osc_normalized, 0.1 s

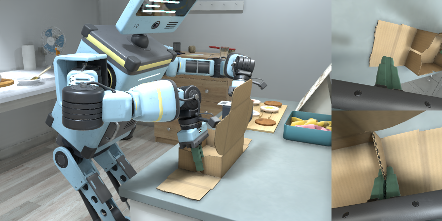R 478 -244 28, 26 -1 -97, -3 -100 0, 2. L 488 134 91, 5 -52 -85, -2 -86 52, 0. Base. Camera 780 -1100 447, -42 87 -27, 90 44 1

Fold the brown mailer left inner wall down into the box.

[0.000, 0.000, 0.000, 0.000, 0.000, 0.000, 1.00, -0.002, 0.039, -0.048, -0.012, 0.025, -0.012, 1.00, 0.000, 0.000, 0.000]
